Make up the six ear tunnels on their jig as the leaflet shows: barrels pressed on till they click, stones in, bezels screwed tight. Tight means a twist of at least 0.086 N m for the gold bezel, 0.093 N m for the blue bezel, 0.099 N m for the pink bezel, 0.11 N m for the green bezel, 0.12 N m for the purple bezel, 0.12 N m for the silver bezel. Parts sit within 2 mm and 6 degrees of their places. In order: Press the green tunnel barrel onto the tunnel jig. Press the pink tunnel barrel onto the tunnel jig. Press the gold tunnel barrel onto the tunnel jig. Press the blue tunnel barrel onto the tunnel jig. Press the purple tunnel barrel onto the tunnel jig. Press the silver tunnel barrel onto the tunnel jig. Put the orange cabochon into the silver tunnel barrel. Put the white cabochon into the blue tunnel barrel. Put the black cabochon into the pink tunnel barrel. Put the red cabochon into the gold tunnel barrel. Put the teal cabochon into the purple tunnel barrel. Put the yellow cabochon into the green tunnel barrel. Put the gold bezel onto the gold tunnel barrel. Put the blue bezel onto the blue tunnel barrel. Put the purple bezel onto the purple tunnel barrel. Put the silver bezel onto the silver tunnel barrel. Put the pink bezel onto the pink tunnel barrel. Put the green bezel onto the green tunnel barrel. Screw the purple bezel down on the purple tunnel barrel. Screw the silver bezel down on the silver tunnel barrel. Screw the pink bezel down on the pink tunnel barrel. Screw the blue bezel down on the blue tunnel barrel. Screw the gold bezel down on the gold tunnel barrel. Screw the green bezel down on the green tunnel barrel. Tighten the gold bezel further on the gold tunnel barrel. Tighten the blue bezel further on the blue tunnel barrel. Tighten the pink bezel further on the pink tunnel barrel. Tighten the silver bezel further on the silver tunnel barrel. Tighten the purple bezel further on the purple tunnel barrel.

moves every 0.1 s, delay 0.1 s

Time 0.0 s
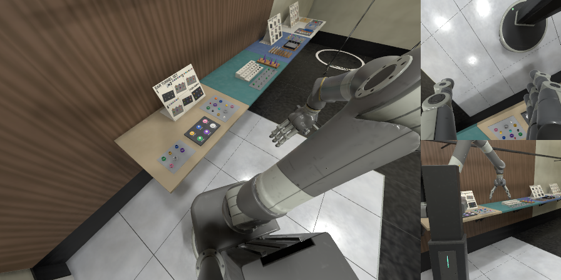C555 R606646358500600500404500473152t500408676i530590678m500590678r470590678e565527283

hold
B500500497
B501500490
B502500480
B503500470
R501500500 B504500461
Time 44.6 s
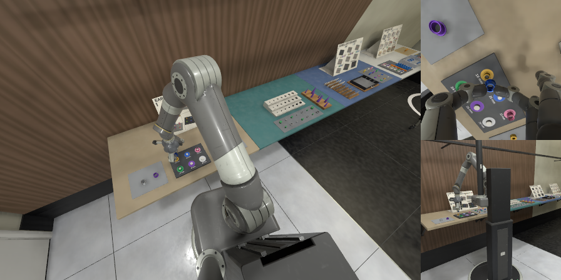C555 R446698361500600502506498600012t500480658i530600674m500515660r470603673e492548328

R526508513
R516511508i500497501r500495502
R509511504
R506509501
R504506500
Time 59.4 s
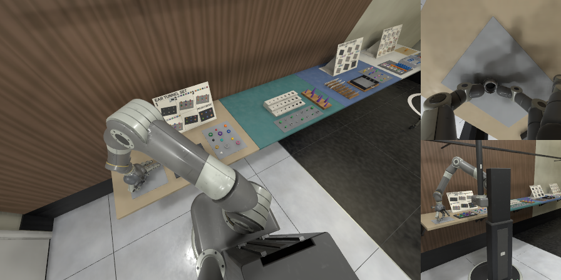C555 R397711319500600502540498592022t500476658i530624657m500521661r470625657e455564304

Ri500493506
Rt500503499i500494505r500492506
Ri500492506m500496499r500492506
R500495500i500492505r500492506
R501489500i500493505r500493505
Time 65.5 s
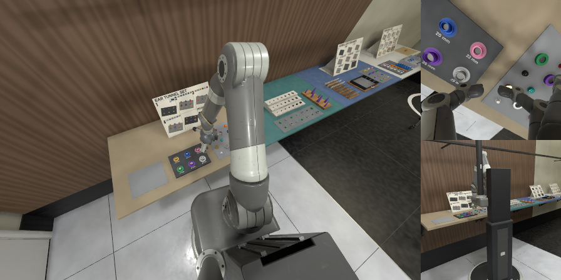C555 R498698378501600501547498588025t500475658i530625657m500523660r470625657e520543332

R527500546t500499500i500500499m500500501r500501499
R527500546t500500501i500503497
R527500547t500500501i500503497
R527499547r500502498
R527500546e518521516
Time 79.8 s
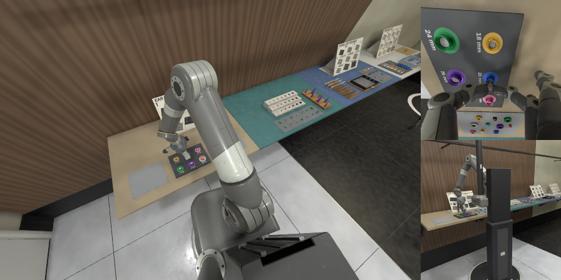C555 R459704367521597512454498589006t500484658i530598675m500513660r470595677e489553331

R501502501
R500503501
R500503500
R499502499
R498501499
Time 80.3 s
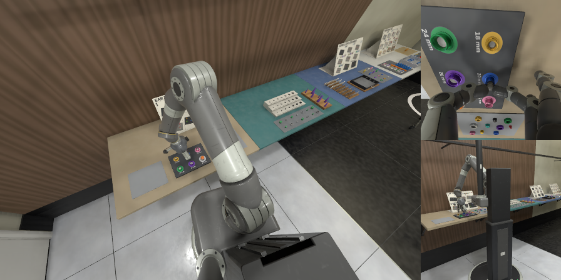C555 R460706367521597512455499589006t500484658i530598675m500513660r470595677e489554331

R498501499
R499501499498500503500
R500501500496500507500
R501501501494500511500
R501502500494500513500
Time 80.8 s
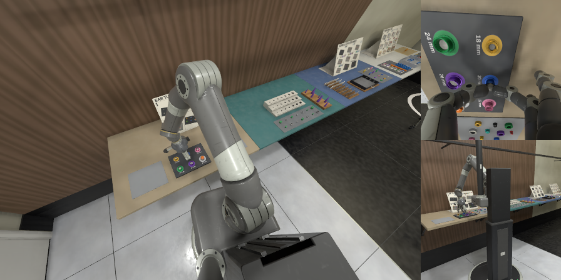C555 R459706367514599508455499589006t500484658i530598675m500513660r470595677e491554333

R501502500495500511500
R500502501496500507500
R501501501498500504500
Rt500503499i500499500m500496498
R501500501t500501500m500499500
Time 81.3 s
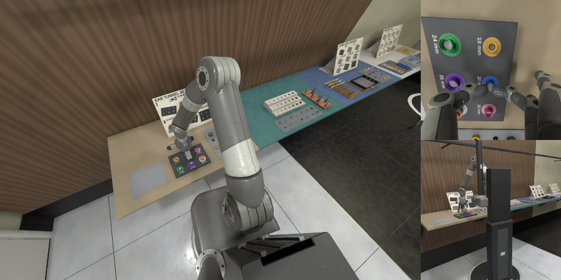C555 R459707367499600502455498589006t500484658i530598675m500513660r470595677e505554339

Rt500499500i500501500m500501500
R501500500t500498500i500501500m500502500
Rt500496500m500504500
Rt500495500i500501499m500506500r500502499
Rt500494500i500513492m500507500r500516491
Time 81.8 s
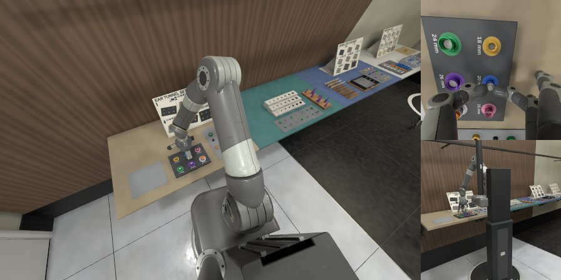C555 R459707367499600502455498589011t500481658i530598675m500515660r470595677e505554339

Ri500520487r500517491
Ri500520487r500517490
R500499500i500514489r500516489
R500497500i500508493r500512490
R500494500i500505496r500509492
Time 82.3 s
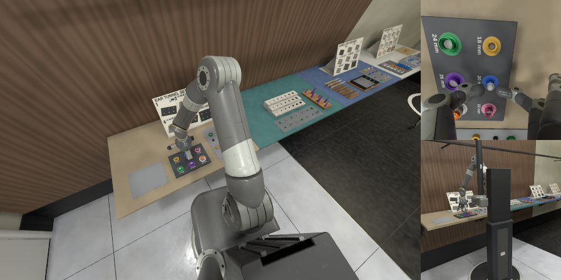C555 R459706367499600502455498589021t500476658i530620661m500521660r470618663e505554339

R500489500r500504496
R502485501r500503497
R509485506500498500500r500503497
R519488513499495500500r500506495
R529492521499492500500t500502499i500499501m500497499r500505495e530499507
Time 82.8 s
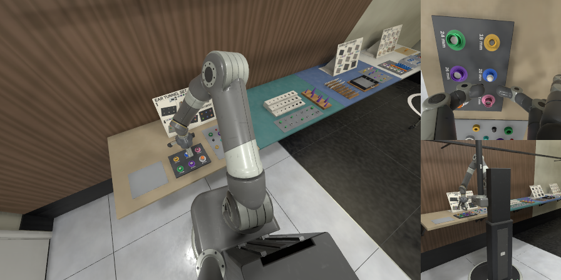C555 R462700369499600502452498588022t500476658i530624657m500521660r470618663e509550337

R536496525500490500500t500502500i500500499m500498500r500507494e533502509
R540499526500490500500t500502499i500499500m500498499r500503498
R540500526500490500500t500503499i500496503m500495498r500494504
R539501527500489500500t500501500i500503497m500499500r500500499
R539501527500489500500t500502499i500503497m500497499r500498502
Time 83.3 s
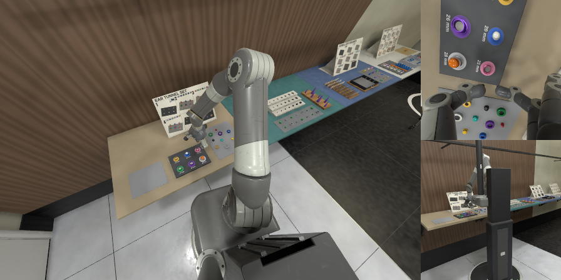C555 R483698383499600501436498577016t500478657i530617663m500517658r470620660e526551340

R540501527500490500500t500500501i500510492m500503502r500505497
R538503526500490500500r500503498
R532510522500492499500i500508493
R524515517500494499500i500503497
R513517509500496500500
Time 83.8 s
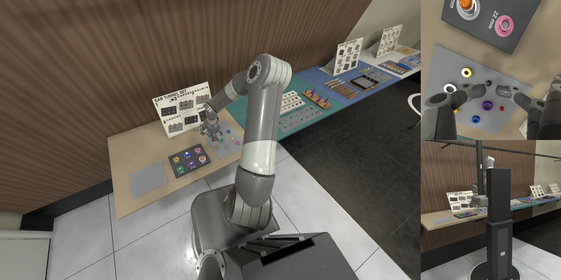C555 R502702396499600500423499564018t500478658i530625657m500519660r470623658e541556344

R505515503i500499500
R502511502
R501506502
R501502501i500501500
hold
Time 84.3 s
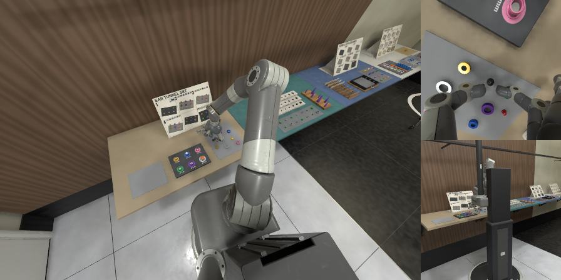C555 R505708398499600500422499562018t500478658i530624657m500520660r470623658e543562348

R500500500
hold
R500501500
R500505500
R499509500501500500500
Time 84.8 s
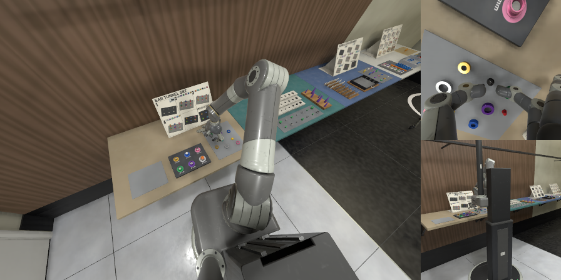C555 R505708399499600501422499562018t500478658i530624657m500520660r470623658e543562348

R499511500e499507505
R500511499t500504500m500496500e500508505
R501508500t500505500m500495500e499505503
R500504500m500495500e498503502
Rt500504500m500495500e500500500
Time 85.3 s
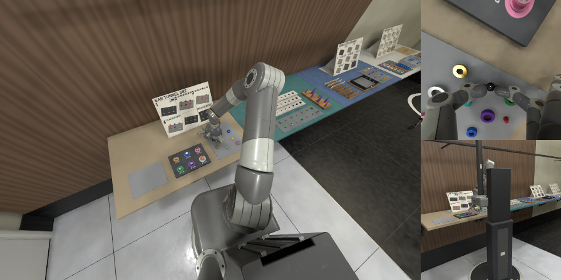C555 R505713398499600501422498562011t500482658i530624657m500516660r470623658e542565350

Rt500499500m500499500
Rt500500499i500499501m500497498r500500499
R500500500t500501498i500495504m500495497r500496503
Ri500493506r500494505
Rt500503499i500492506r500496504
